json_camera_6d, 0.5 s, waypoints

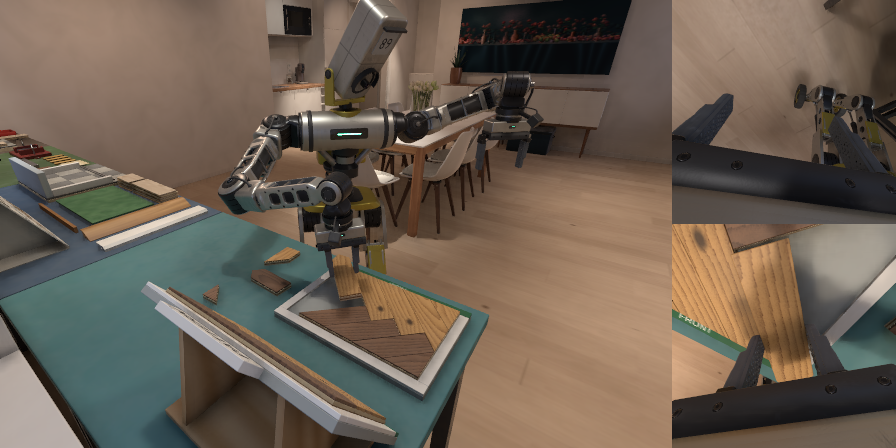R 19 109 838, 10 89 45, -98 15 -8, 49. L 460 -169 977, 1 90 44, -99 7 -12, 110. Base. Camera 531, -1 -90 -44
{"right": {"position": [0.019, 0.109, 0.838], "rotation": [0.140, 0.435, -0.889, -0.985, 0.154, -0.080], "gripper": 0.049}, "left": {"position": [0.460, -0.169, 0.977], "rotation": [0.139, 0.432, -0.891, -0.990, 0.070, -0.121], "gripper": 0.110}, "base": [0.000, 0.000, 0.000]}

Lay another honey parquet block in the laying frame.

{"right": {"position": [0.025, 0.128, 0.840], "rotation": [0.131, 0.436, -0.890, -0.986, 0.151, -0.071], "gripper": 0.044}, "left": {"position": [0.459, -0.168, 0.977], "rotation": [0.139, 0.432, -0.891, -0.990, 0.068, -0.122], "gripper": 0.110}, "base": [0.000, 0.000, 0.000]}
